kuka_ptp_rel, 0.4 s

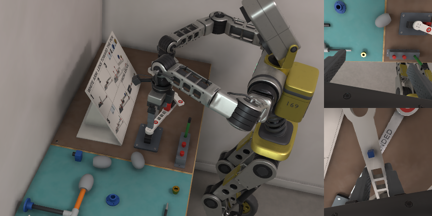R joints 89 8 -93 73 -90 87 -79, 486 9 952, 0 0 -100, -59 -81 0, 26. L joints -3 122 14 98 123 -94 14, 360 419 1164, 0 0 -100, 0 -100 0, 110. Torso joints 428. Base. Camera 26 1474 2219, 21 -70 -68, -92 -38 10

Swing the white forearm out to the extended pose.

R: PTP_REL {A1 0.01, A2 1.79, A3 0.00, A4 1.02, A5 -0.02, A6 -0.02, A7 8.04}
R: GRIP(0.0)
